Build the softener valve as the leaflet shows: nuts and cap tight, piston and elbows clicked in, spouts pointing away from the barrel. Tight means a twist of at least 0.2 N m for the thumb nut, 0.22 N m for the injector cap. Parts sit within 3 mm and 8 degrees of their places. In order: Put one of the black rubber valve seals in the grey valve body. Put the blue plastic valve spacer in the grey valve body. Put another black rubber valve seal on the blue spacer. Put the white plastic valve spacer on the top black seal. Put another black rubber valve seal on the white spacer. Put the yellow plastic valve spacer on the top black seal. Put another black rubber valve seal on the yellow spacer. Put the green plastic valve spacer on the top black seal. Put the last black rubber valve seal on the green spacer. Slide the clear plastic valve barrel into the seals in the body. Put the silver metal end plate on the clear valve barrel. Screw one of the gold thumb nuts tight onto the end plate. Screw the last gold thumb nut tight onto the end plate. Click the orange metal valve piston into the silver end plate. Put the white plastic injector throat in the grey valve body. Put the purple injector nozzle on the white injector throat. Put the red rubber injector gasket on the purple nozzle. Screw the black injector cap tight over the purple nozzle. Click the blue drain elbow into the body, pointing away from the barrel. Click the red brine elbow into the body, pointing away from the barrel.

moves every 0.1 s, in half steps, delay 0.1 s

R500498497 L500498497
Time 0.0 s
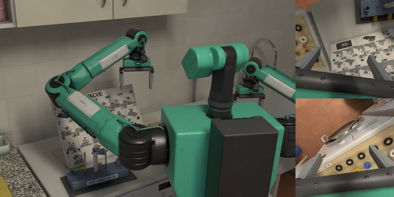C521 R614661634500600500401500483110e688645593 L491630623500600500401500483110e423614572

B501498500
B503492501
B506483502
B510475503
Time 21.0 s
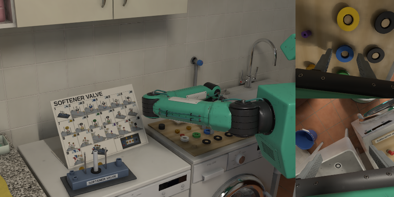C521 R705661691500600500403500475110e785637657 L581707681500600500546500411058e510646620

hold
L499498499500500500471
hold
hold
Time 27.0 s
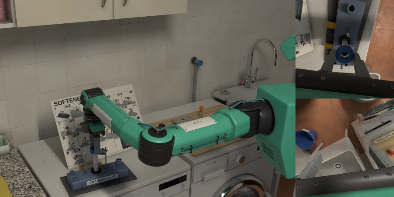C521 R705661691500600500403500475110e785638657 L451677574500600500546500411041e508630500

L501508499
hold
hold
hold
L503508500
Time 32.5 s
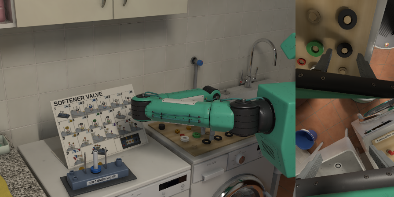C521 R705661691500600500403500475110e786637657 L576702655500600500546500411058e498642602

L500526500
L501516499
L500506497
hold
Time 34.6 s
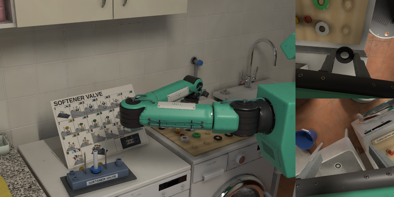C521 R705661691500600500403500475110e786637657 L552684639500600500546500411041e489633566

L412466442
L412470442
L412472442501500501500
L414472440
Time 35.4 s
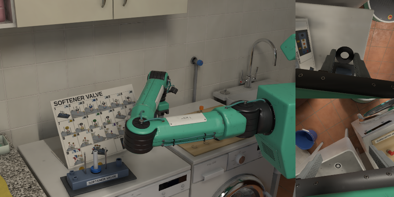C521 R705661691500600500403500475110e785637657 L510670612500600501546500411041e497633521

L411484440e525508452
L411484440e522504461
L411486440
L409488439e520486467
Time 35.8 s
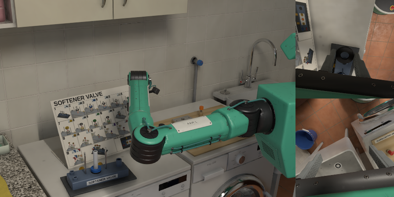C521 R705661691500600500403500475110e785637657 L493666601501600500546500411041e503634509

Re499496501 L409490439e518480471
L409494439e517472475
L410498442e512476484
L413502445e505484494
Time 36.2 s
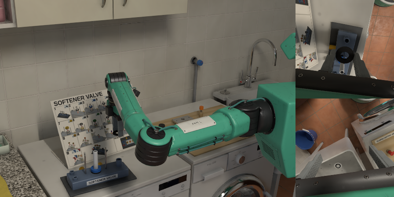C521 R705661691500600500403500475110e786636657 L473664588501600500546500411041e507630502

L421506450e501496499
L443506462
L465506476
L485504489
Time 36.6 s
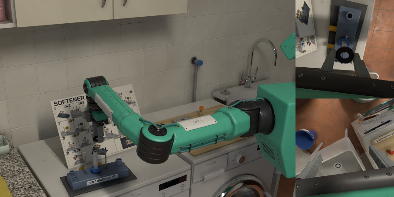C521 R705661691500600500403500475110e785636657 L454665576501600500546500411041e508628501

hold
hold
L501498499501500501500
hold
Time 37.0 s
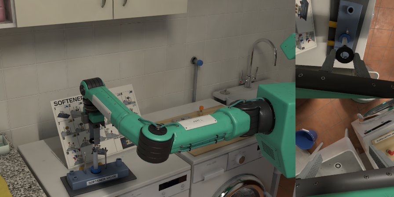C521 R705661691500600500403500475110e786636657 L451666574500600500546500411041e508628501

hold
L503506500
L503518500
L504534498
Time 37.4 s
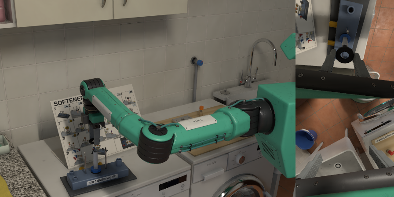C521 R705661691500600500403500475110e786636657 L451667574500600500546500411041e508628501

L504546498
L503540500e500504500
L503526500e497506503
L501516499e497504503
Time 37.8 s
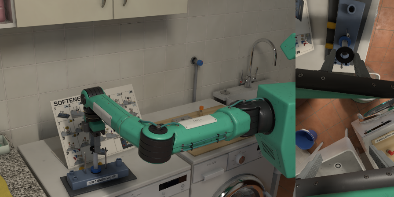C521 R705661691500600500403500475110e785636657 L451675574500600500546500411041e509628500

L501510499e497502503
hold
hold
hold
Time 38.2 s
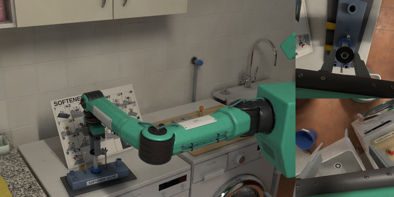C521 R705661691500600500403500475110e786636657 L451679574500600500546500411041e509629500

L501508499
L501520499
L503536497
L504550498
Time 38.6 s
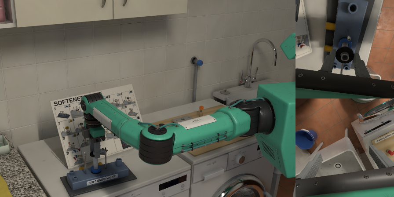C521 R705661691500600500403500475110e786636657 L451682574500600500546500411041e509629500

L503554500
L501550499
L501536499e497508503
L501520499500500500517
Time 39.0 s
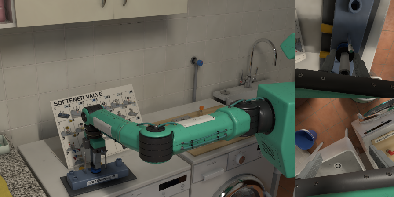C521 R705661691500600500403500475110e786636657 L451694574500600500546500411041e509628500

L503506500
hold
hold
hold
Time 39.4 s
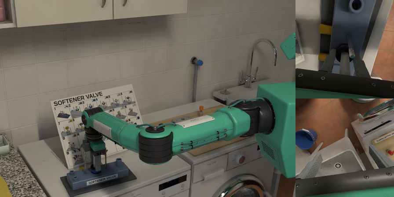C521 R705661691500600500403500475110e786636657 L451696574500600500546500411041e508629501

hold
L501498499
hold
L503496497
L506486497
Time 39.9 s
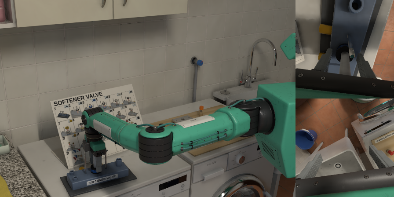C521 R705661691500600500403500475110e786636657 L451696574500600500546500411058e508629501

L514472499500498500500
L542462511
L572460525500498500500
L585466543500496500500e505502491
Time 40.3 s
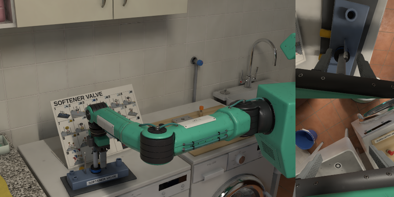C521 R705661691500600500403500475110e786636657 L455691575500600500547500412058e510629499

Re499504501 L589476557500496500500e495506506
L587488565501496499500e485502519
L585494567500496497500e477504531
L584494571499496499500e471506538
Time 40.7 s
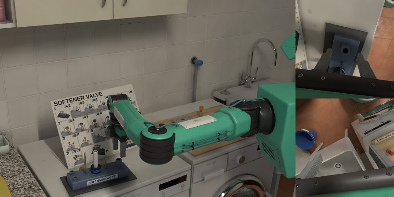C521 R705661691500600500403500475110e785637657 L476686589500600500550500413058e509629500

L584498571500496500500
L583502573501496499500
L580504573501496499500
L577506573500496500500
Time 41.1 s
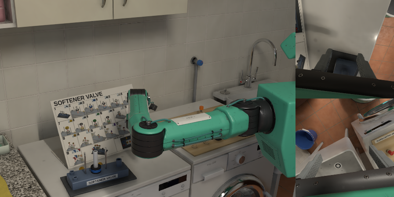C521 R705661691500600500403500475110e785636657 L492686603500600500552500415058e502629509

L578506574500496500500
L578508574500496500500
L577510573501496499500
L578510574501496499500
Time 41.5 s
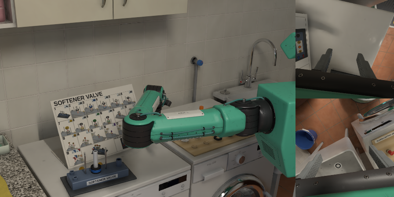C521 R705661691500600500403500475110e786636657 L509688619499600500555500416058e494631527

L576512574
L576514574500496500500
L576516574
L576516574501496499500e497514616
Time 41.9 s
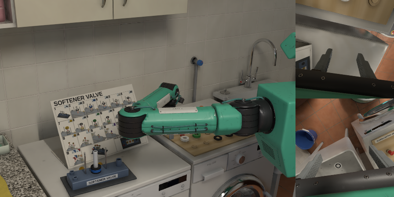C521 R705661691500600500403500475110e786636657 L527692638500600500558500418058e489634550

L574518573501496499500e505512616
L571520570501496501500e512514614
L567522563501496501500
L549518544
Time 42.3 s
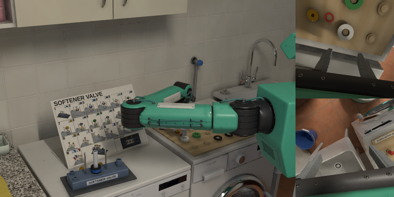C521 R705661691500600500403500475110e786636657 L544697654499600500560500420058e490637575

L531512525
L513504509
L504500501
hold
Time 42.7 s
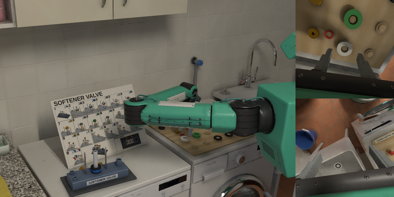C521 R705661691500600500403500475110e786636657 L549699660499600500561500421058e492639585

hold
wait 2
L498498496
hold
hold
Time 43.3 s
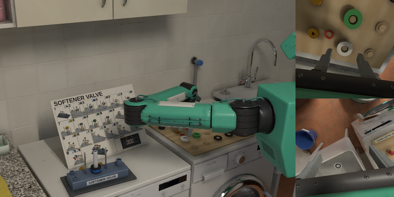C521 R705661691500600500403500475110e786636657 L549699660500600500561501421058e492639585

hold
L500508500
L500520500
L500530500
L500534500
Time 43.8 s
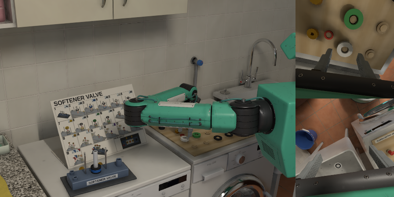C521 R705661691500600500403500475110e786636657 L549701660500600500561500421058e492640585

L501528499
L501518499
hold
hold
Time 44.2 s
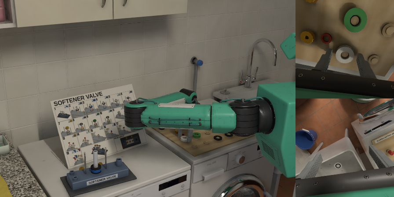C521 R705661691500600500403500475110e786636657 L549708660500600500561500420058e493643586

L500500497500500500471
hold
hold
hold
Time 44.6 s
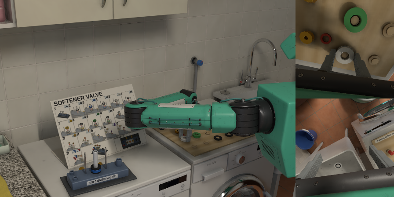C521 R705661691500600500403500475110e786636657 L549708660500600500561500420041e493643586

L500496500
L499484499
L497468494
L482448481
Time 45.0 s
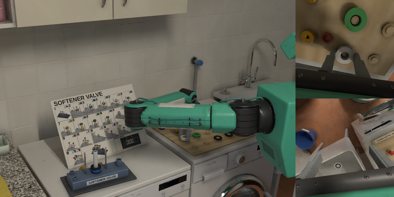C521 R705661691500600500403500475110e786636657 L549706660500600500561500421041e493642586

L466432466500502500500
L450430451499504499500
L441436443500504500500
L435444438500504500500
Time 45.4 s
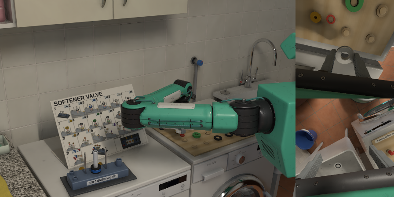C521 R705661691500600500403500475110e786636657 L542694654500600500560500420041e490637575

L431450437500504500500
L429454435
L429458435499504501500
L428462434499504501500
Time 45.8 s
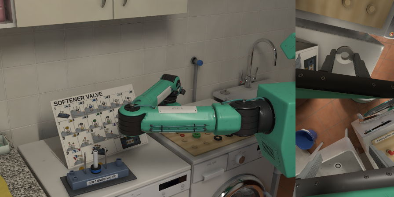C521 R705661691500600500403500475110e786636657 L525681639500600501557501418041e489633554

L426466433500504500500
L425468431500504500500
L425470431
Re497500500 L423470433499504501500e522504431
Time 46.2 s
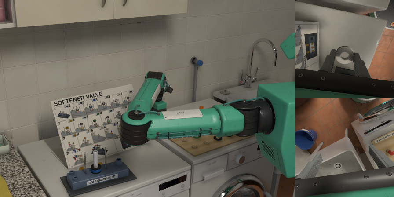C521 R705661691500600500403500475110e786637657 L508674624500600501554500416041e492631534

L425474431e523508437
L426476433500504500500e524506441
L425478431500504500500e524502447
L423480430499504501500e523502451
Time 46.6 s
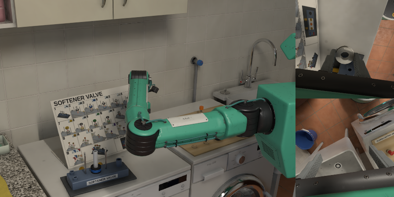C521 R705661691500600500403500475110e786636657 L493669611500600500552500415041e498632519

L423482430499504501500e522502458
L423484430e521502462
L422486429501502501500e520502467
Re499498501 L423490430500504503500e518490471
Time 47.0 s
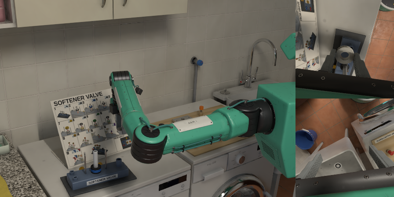C521 R705661691500600500403500475110e786636657 L476666596501600500550500413041e503633509

L423494430499504501500e517480475
L426500433499504501500
L434504439
L451504456500502503500
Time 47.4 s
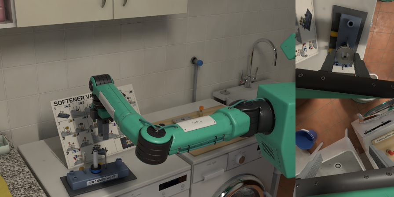C521 R705661691500600500403500475110e786636657 L459665581501600500547500412041e507630503

L470504473
L488502486
L498500496500500500500
hold
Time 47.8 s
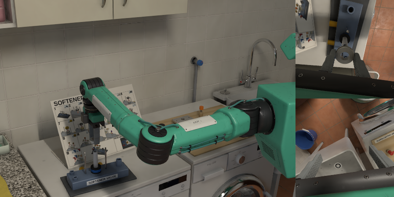C521 R705661691500600500403500475110e786636657 L451666574500600500547500411041e508629501

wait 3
L504496498
hold
L504496498
hold
hold
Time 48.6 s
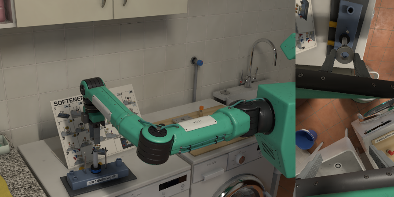C521 R705661691500600500403500475110e786636657 L451666574500600500547500412041e508629501

L501508499
L501520499
L501534499
L501544499e501510496
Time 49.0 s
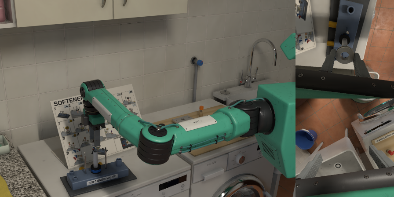C521 R705661691500600500403500475110e786636657 L451669574500600500547500411041e508629501

Re499504501 L501540499e501508499
L503528500
L503516500
L503508500
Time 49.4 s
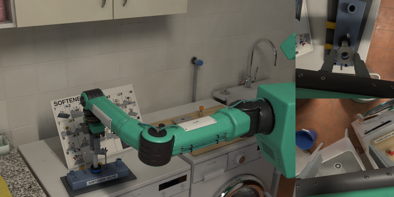C521 R705661691500600500403500475110e785637657 L451677574500600500547500411041e509630500

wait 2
L501498499
hold
L503500500
L503512500
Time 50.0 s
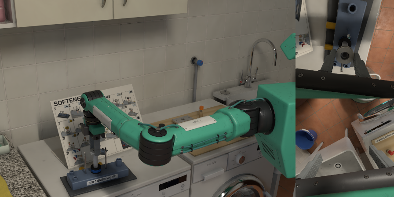C521 R705661691500600500403500475110e785637657 L451679574500600500546500411041e509630500

L503530497
L501552499
L501564499e497504503
L501552499e497506503
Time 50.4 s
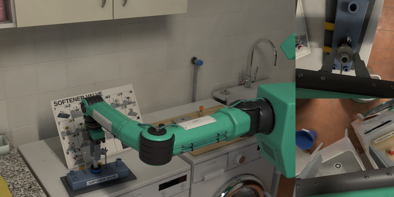C521 R705661691500600500403500475110e785637657 L451686574500600500546500411041e509630500

L501532499501500501517e497506503
L504512498
hold
L501498499
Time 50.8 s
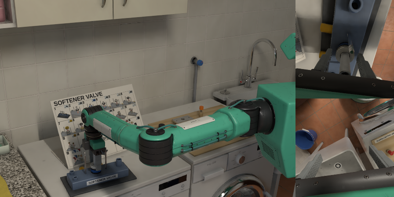C521 R705661691500600500403500475110e785637657 L451694574500600500546500411058e509631500

L501496499
L503484500
L509468502
L535456518
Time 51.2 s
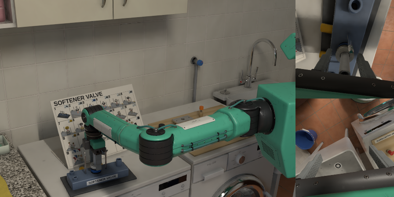C521 R705661691500600500403500475110e785637657 L451693574500600500546500411058e509630500

L561452537
L580460549e497506503
L590472555
L593482558
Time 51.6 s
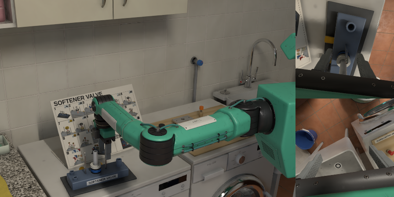C521 R705661691500600500403500475110e785636657 L462684581499600500546500411058e509630499

L593488558500500497500
L593492558e480502528
L595496559e476508535
L593500558e474504541
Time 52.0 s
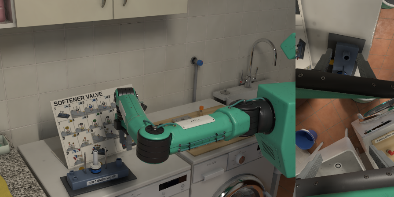C521 R705661691500600500403500475110e785637657 L482681594500600500546500411058e506630504

L593502558e470504551
L593502558
L593504558
L593506558
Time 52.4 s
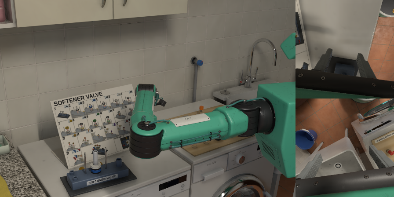C521 R705661691500600500403500475110e785636657 L503682608500600500547500412058e500631514

L593508558
L593508558500500500500
L592510557
L592512557
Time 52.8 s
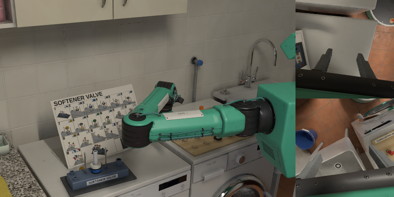C521 R705661691500600500403500475110e785636657 L521684619500600500547500412058e493632532

L592512557
L590512555e490508624
L590514555e500508627
L590516558e507510628
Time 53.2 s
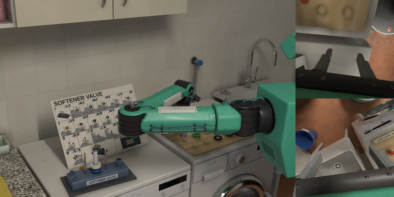C521 R705661691500600500403500475110e786636657 L543687634500600500547500412058e489634557

L590518558499500499500e517514632
L590518558
L589520557
L590522555
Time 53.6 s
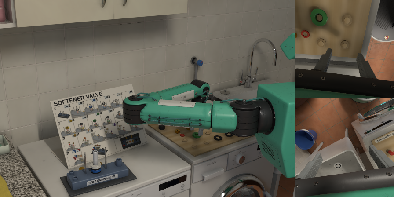C521 R705661691500600500403500475110e786637657 L561691645500600499547500412058e492637586

L590524555
L585524553e556518602
L576526550e555516588
L557520536e540512560
